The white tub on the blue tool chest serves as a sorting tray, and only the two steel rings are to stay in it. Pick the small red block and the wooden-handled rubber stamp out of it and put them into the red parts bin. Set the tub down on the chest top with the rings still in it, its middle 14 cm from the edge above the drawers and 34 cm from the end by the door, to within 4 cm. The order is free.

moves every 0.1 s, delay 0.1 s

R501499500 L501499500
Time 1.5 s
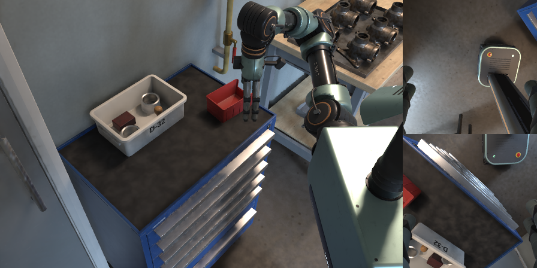C549 R533673438501600498503498400126t500425646i512574647m488574647e583652487 L525698266501600499497502600126t500575645i512426647m488426647e589624221

R501498500e500498500 L501498500
R502494500e499496500 L501494500e500496499
R502488500e499490500 L501488500e500491498
R502481500e501481500 L501482500e500483499
R501476499e509467497 L502476499e501476501
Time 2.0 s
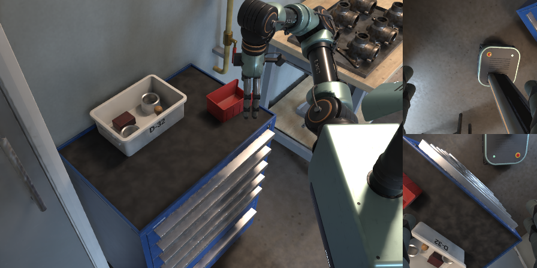C549 R533669438501600498503498400126t500425646i512574647m488574647e584649487 L525695266501600499497501600126t500575645i512426647m488426647e589622221

R501472499e519452493 L502472500e502471504
R502472499e519453492 L502472500e503471505
R502474499e510465495 L501475500e501474503
R501477499e501477499 L501478500e500478500
R500478500e498481501 L500478500e500479499
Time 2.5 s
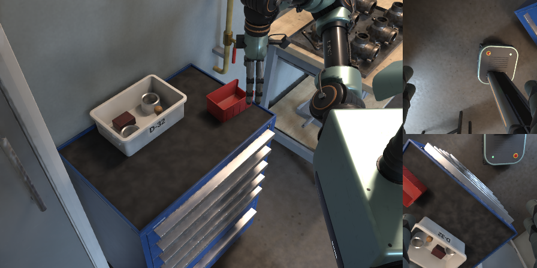C549 R533656438501600498503498400126t500425646i512574647m488574647e590629484 L526681266501600499497501600126t500575645i512426647m488426647e590608223

R500478500e499479500 L500478500e500479499
R500477500e500477500 L501477500e500478500
R501477500e499478500 L502477500e500478500
R502477500e499480501 L502478499e500479500
R502478500e500480500 L501478500e500479500
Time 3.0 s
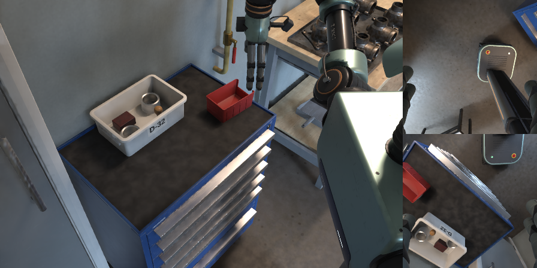C549 R533644438501600498503498400126t500425646i512574647m488574647e590618484 L525670266501600499497501600126t500575645i512426647m488426647e590596223

R502479499e500479500 L501478500e500479500
R501479500e497482501 L501479500e500480499
R501479500e497483502 L501479500e499480498
R501479500e498481501 L501479500e499480499
R502478499e500479500 L501478500e500479500
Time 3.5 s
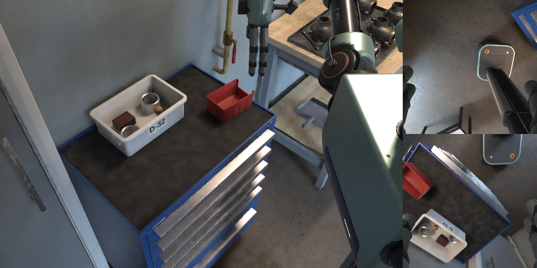C549 R533634438501600498503498400126t500425646i512574647m488574647e589608485 L525659266501600499497501600126t500575645i512426647m488426647e590585222

R502479499e495486503 L502479500e499481498
R502483500e477508508 L502484500e497486495
R501489500e480510507 L501489500
hold
R501499501
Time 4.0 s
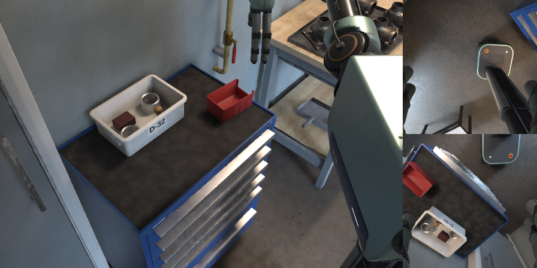C549 R533626438501600498503498400126t500425646i512574647m488574647e583605487 L525651266501600499497501600126t500575645i512426647m488426647e589577221

hold
L503498499
hold
hold
R498499501500499501500
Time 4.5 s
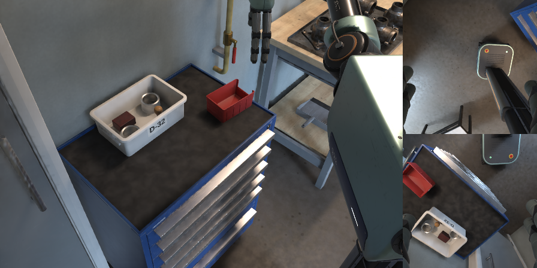C549 R533625438501600498503498400126t500425646i512574647m488574647e584604487 L525651266501600499497501600126t500575645i512426647m488426647e589576221

R493499502499498502500e495505501
R487498504498497504500
R479498506497496506500
R472498509496494508500
R464498512496492509500e485515501
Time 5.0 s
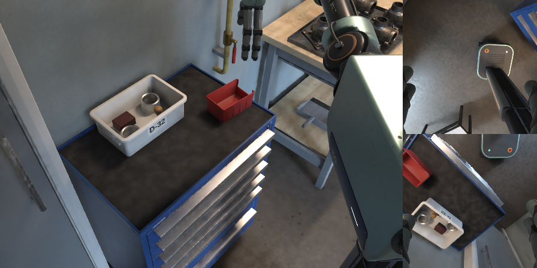C549 R525625440495600495508495400126t500425646i512574647m488574647e580608487 L525651266501600499497501600126t500575645i512426647m488426647e589576221

R458499516496491511500
R454501519497492512500e481521499
R450505522497492512500e475530498
R448510526498492512500e474532496
R445517529500492511500e473534493
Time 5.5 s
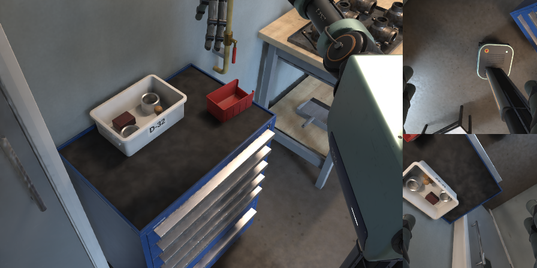C549 R501626450478597485525491403126t500425646i512574647m488574647e570619487 L525651266501600499497501600126t500575645i512426647m488426647e589576221

R446524531502492510500
R447532533503493508500
R451542532504493505500
R456551530506493503500
R462558526507493500500
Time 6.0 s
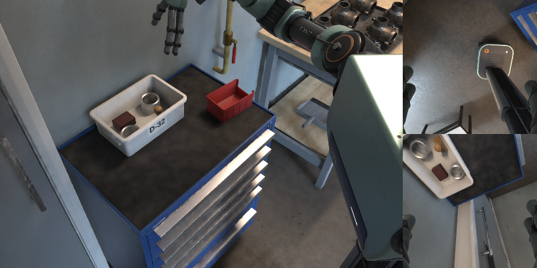C549 R473643466469594484539497408126t500425646i512574647m488574647e555637482 L525651266501600498497502600126t500575645i512426647m488426647e589577221

R470564522508492497500
R477568516508491494500
R484570511508490493500
R491569506508489491500
R497566502507489490500
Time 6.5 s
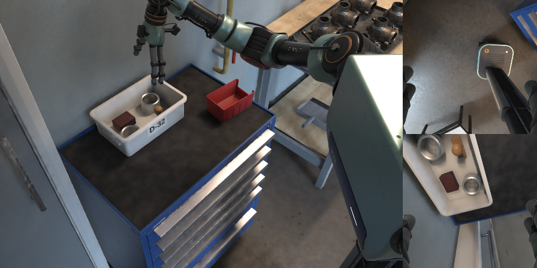C549 R460679475480598491554503416126t500425646i512574647m488574647e544655469 L525651266501600498497502600126t500575645i512426647m488426647e589577221

R501558497506489491500
R505552494506489491500
R507543494505490492500
R507535494503492493500
R506525495502494494500
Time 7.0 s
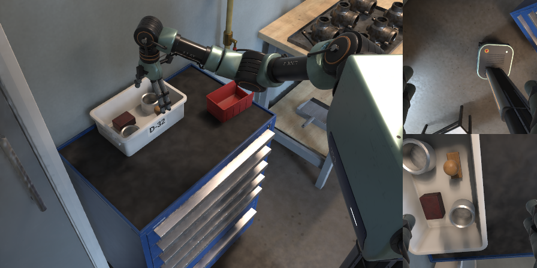C549 R461707474498600498569500428126t500425646i512574647m488574647e540667458 L525651266501600498497502600126t500575645i512426647m488426647e589577221

R504514496502496496500
R502506498
hold
hold
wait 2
R502498499
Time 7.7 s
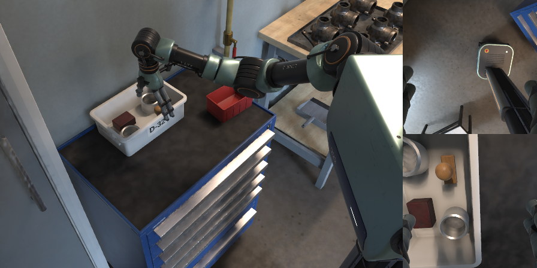C549 R462713473502600500573498431126t500425646i512574647m488574647e539669454 L525651266501600498497502600126t500575645i512426647m488426647e589577221

hold
R502498500
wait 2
R502500500t500501500i500499500m500499500
R502506499t500509500i500491500m500491500
R502514498t500512500i500488500m500488500
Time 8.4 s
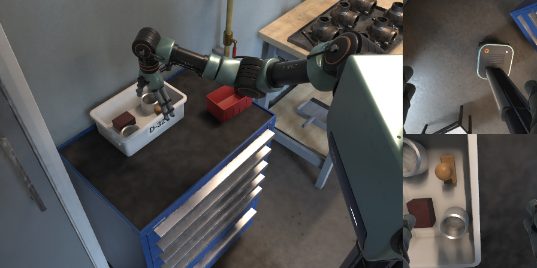C549 R463712472502600500573498431126t500425646i512574647m488574647e539669454 L525651266501600498497502600126t500575645i512426647m488426647e589577221

R503526497t500511500i500489500m500489500
R502533497t500508499i500490499m500490499
R502534498t500507500i500489500m500489500
R502528499500499500500t500506500i500489500m500489500
R502520499t500506500i500488500m500488500
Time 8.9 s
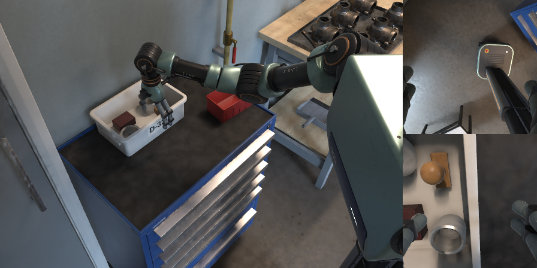C549 R463726471503600499573498431098t500441646i512556647m488556647e540673451 L525651266501600499497502600126t500575645i512426647m488426647e589577221

R501513500500500501500t500507500i500489500m500489500
Rt500508500i500489500m500489500
R501500500t500508500i500488500m500488500
Rt500509500i500488500m500488500
Rt500502500i500495500m500495500
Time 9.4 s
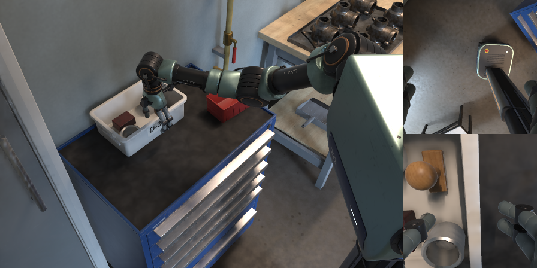C549 R463732471502600499573498432072t500451646i512540647m488540647e540674450 L525651266501600498497502600126t500575645i512426647m488426647e589577221

Rt500502500i500495500m500495500
Rt500503500i500495500m500495500
Rt500504500
Rt500504500i500494500m500494500
Rt500505500i500494500m500494500
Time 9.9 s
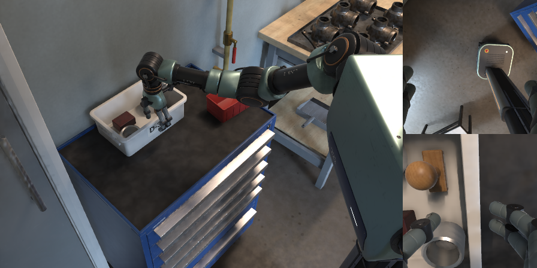C549 R463732471502600499573498432056t500457646i512530647m488530647e540674450 L525651266501600499497502600126t500575645i512426647m488426647e589577221

Rt500505500i500494500m500494500
Rt500505500i500494500m500494500
Rt500505500i500494500m500494500
Rt500505500i500494500m500494500
Rt500505500i500494500m500494500
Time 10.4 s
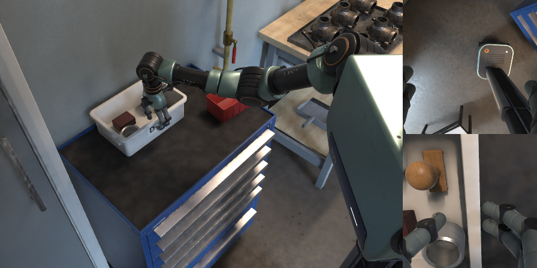C549 R463732471502600499573498432041t500464646i512522647m488522647e540674450 L525651266501600499497502600126t500575645i512426647m488426647e589577221

Rt500506500i500494500m500494500
Rt500506500i500494500m500494500
Rt500506500i500494500m500494500
Rt500506500i500494500m500494500
Rt500506500i500494500m500494500
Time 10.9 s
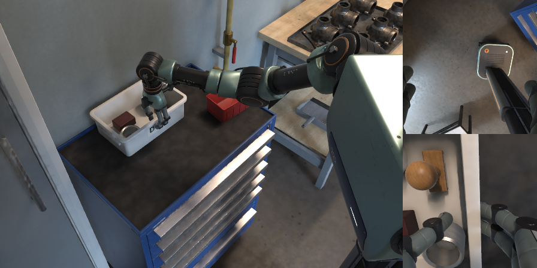C549 R463732471502600499573498432024t500472646i512513647m488513647e540674450 L525651266501600498497502600126t500575645i512426647m488426647e589577221

Rt500506500i500494500m500494500
Rt500506500i500494500m500494500
Rt500506499
Rt500506499i500498499m500498499
Rt500506500i500499499m500499499
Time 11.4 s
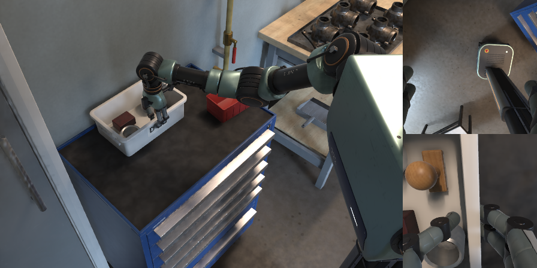C549 R463732471502600499573498432008t500481646i512506648m488506648e540674450 L525651266501600499497502600126t500575645i512426647m488426647e589577221

hold
Rt500504500
Rt500505500
R501499500t500505500
Rt500505500
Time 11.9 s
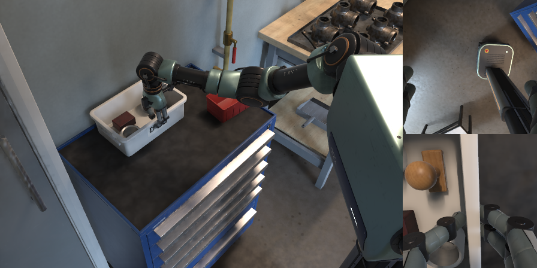C549 R463732471502600499573498432002t500488645i512506647m488507647e540674450 L525651266501600499497502600126t500575645i512426647m488426647e589577221

Rt500510495i500490496m500490496
Rt500521487i500481490m500481490
Rt500529480i500474485m500474485
R502499499
R506498497t500528482
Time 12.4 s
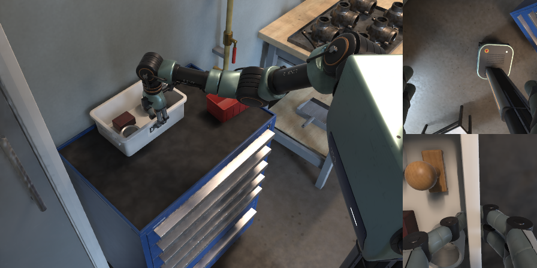C549 R463733471502600499573498432000t500491645i512505646m488505646e540674450 L525651266501600498497502600126t500575645i512426647m488426647e589577221

R511498494
R519498490
R526498486
R533498481
R537499477
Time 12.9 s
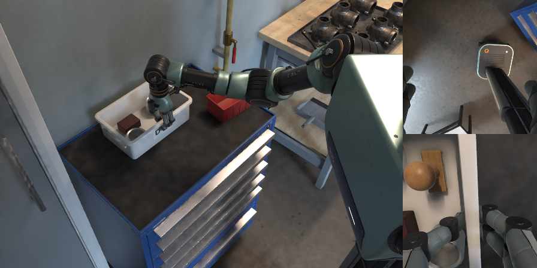C549 R470733467502600500573498432000t500490645i512504646m488504646e548677452 L525651267501600498497502600126t500575645i512426647m488426647e589577221

R539499477
R539499478
R538499478
R537499478
R537499478
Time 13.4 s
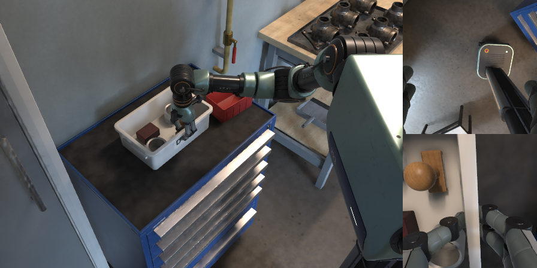C549 R489733456502600500573499432000t500490645i512504646m488504646e567680458 L525651266501600498497502600126t500575645i512426647m488426647e589577221

R536499479
R532498481
R528498484
R520498488
R514498492t500523487i500482491m500482491
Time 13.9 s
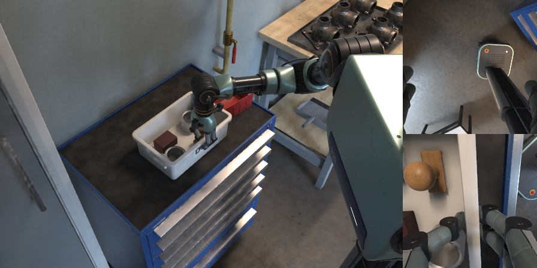C549 R504733447502600500573498432000t500490645i512504646m488504646e582677464 L525651266501600498497502600126t500575645i512426647m488426647e589577221

R507498495t500508496i500494497m500494497
R504498498t500499500i500501500m500501500
Rt500498500i500502500m500502500
Rt500498500i500504500m500504500
Rt500497500i500504500m500504500
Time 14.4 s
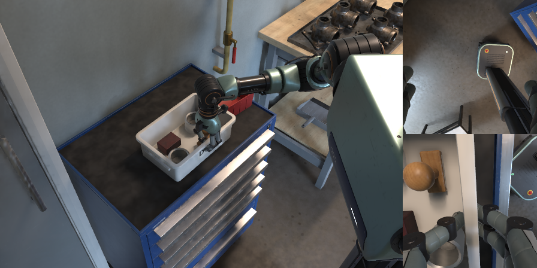C549 R507732445502600499573498432002t500487646i512505646m488506646e584675466 L525651266501600498497502600126t500575645i512426647m488426647e589576221

Rt500488499i500515500m500514500
Rt500484499i500516500m500515500
Rt500490500
Rt500499500m500507500
hold
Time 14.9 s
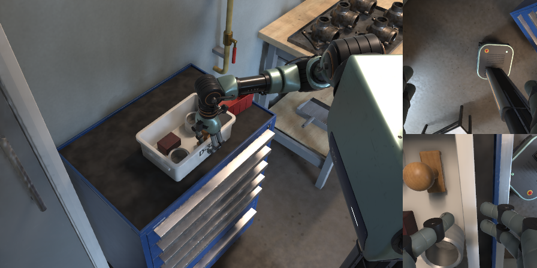C549 R507732445502600499573498432031t500473645i512521646m488521646e584675465 L525651266501600499497502600126t500575645i512426647m488426647e589576221

hold
R500490500500501500500
R499481501500503500500
R495474503499508499500
R491474504498514498500t500496500i500504500m500504500
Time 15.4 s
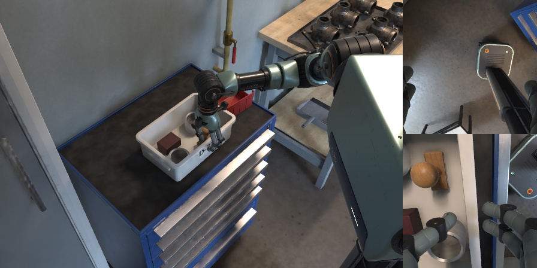C549 R506727446502600499571498429030t500476645i512523646m488523646e583673468 L525651266501600499497502600126t500575645i512426647m488426647e589576221

R488479505497517498500
R487485506497519498500t500496500i500504500m500505500
R487491507497519498500t500495500i500505500m500506500
R488494506497519498500
R488496506497519498500t500494500i500506500m500506500
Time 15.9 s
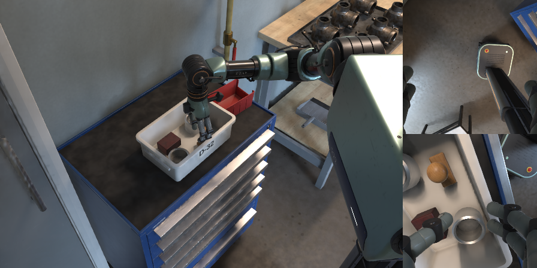C549 R499719449505600493545491411041t500470645i512528646m488529647e575670470 L525651266501600498497502600126t500575645i512426647m488426647e589576221

R488497506497519498500m500504500
R488499505498518499500t500494500i500506500m500506500
R487499506498519499500m500504500
R487499506497519498500t500494500i500506500m500506500
R487499506497519498500m500504500
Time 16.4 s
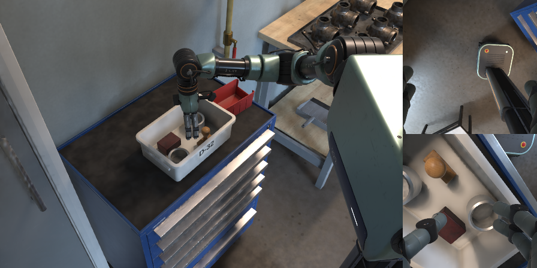C549 R492718452505599486512486402056t500463645i512535646m488536646e569672468 L525651266501600499497502600126t500575645i512426647m488426647e589577221

R488500505498519498500t500494500i500506500m500506500
R488500506498519498500t500496500m500504500
R488499506497519499500t500494500i500506500m500506500
R488499506497518499500t500497500i500504500m500504500
R488500506498519498500t500495500i500506500m500506500
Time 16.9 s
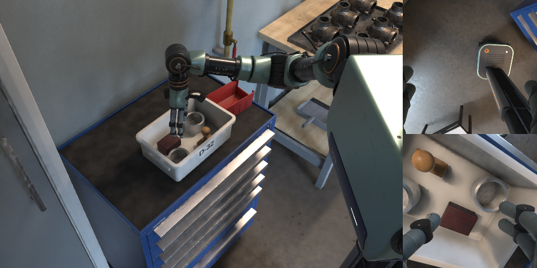C549 R485719455502598480477481405070t500456645i512543646m488543647e563673465 L525651266501600499497502600126t500575645i512426647m488426647e589576221

R488500506498519498500i500504500m500503500
R487500506498519498500t500494500i500506500m500506500
R488499506497518499500t500497500i500503500m500503500
R488499505497518499500t500494500i500506500m500506500
R490499505498517499500t500497500i500503500m500503500
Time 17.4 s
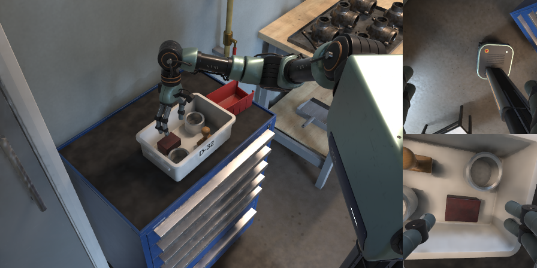C549 R478719458498597475446478419082t500450645i512549647m488549647e558673463 L525651266501600499497502600126t500575645i512426647m488426647e589576221

R493502503499513499500t500496500i500504500m500504500
R496504502499508499500
R498503501
hold
hold
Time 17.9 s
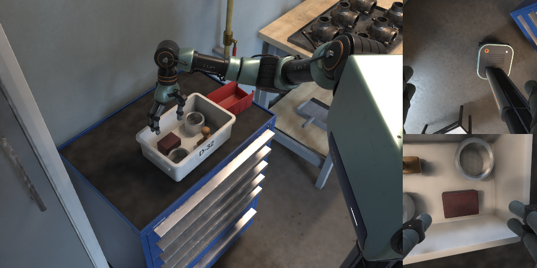C549 R474720459496596473433477429091t500445645i512553647m488553647e555673462 L525651266501600499497502600126t500575645i512426647m488426647e589577221

hold
R501508500
R501519501
R501532501
R500540500
R500540499
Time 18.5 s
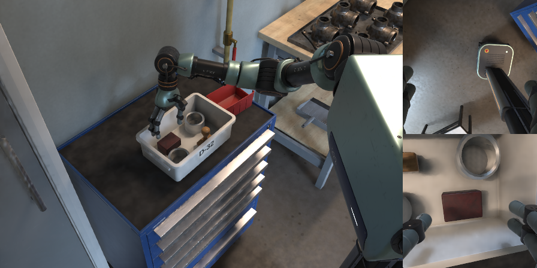C549 R474728459496596473433477429091t500445645i512554647m488553647e555675459 L525651266501600499497502600126t500575645i512426647m488426647e589577221

R501535499
R502525500
R502515500
R502507499
hold
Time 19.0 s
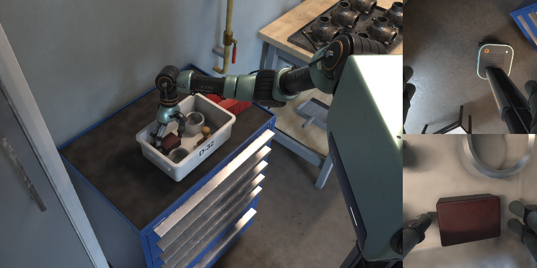C549 R474744459496596473433477429091t500445645i512554647m488553647e553679453 L525651266501600499497502600126t500575645i512426647m488426647e589577221

hold
Rt500507500i500496500m500496500
Rt500515500i500488500m500488500
R501500500i500488500
Rt500509500i500488500m500488500
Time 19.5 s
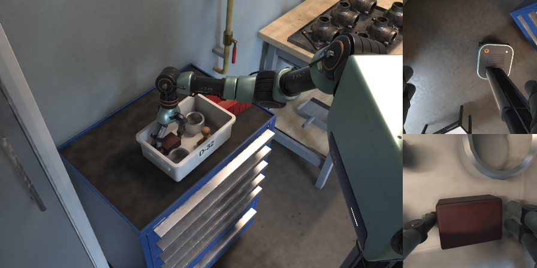C549 R474745459496596473433478429076t500454645i512547647m488547647e553679453 L525651266501600499497501600126t500575645i512426647m488426647e589577221

Rt500493500i500501500m500501500
Rt500502501i500495500m500495500
Rt500517498i500485498m500486498
Rt500535492i500471494m500471494
hold
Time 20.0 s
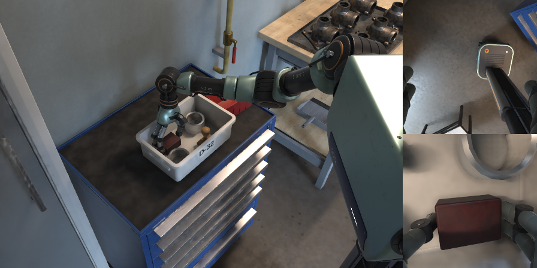C549 R474745459496596473433477429066t500457645i512540646m488540646e553679453 L525651266501600499497502600126t500575645i512426647m488426647e589577221

Rt500535490i500470493m500470493 L502499500
hold
Rt500534491
hold
R501497500
R501490501
R501480501
R501464501
R503449501
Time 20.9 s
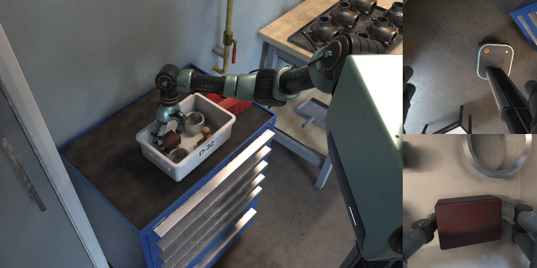C549 R474741460496596473433478429065t500458645i512540646m488539646e554679454 L525651267501600498497502600126t500575645i512426647m488426647e589577221

R508443506499501500500
R514444512498501499500
R523456522497502497500
R531465531495503495500
R537479537494503494500
